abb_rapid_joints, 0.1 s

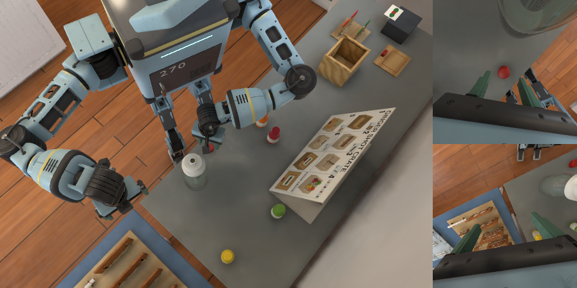R joints 104 62 -74 104 -85 107 33, 441 -357 292, 0 0 -100, -16 99 0, 108. L joints 91 9 -101 112 71 -81 59, 307 -31 67, 4 -3 -100, -73 -69 0, 58. Torso joints 495. Base. Camera 720 -220 1219, -32 17 -93, 47 88 0
T_ROB_R: MoveAbsJ [104.0,62.2,-73.6,103.7,-85.2,106.5,33.1], vmax, fine, tool0;
T_ROB_R: g_MoveTo 107.8;
T_ROB_L: MoveAbsJ [90.9,9.5,-101.2,112.0,71.2,-81.2,58.6], vmax, fine, tool0;
T_ROB_L: g_MoveTo 58.0;
Set_torso [495.5];
Set_base [0.0,0.0,0.0];

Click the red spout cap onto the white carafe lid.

T_ROB_L: MoveAbsJ [90.1,8.9,-101.7,109.9,73.0,-81.7,56.8], vmax, fine, tool0;
Set_base [-0.2,-0.2,0.0];
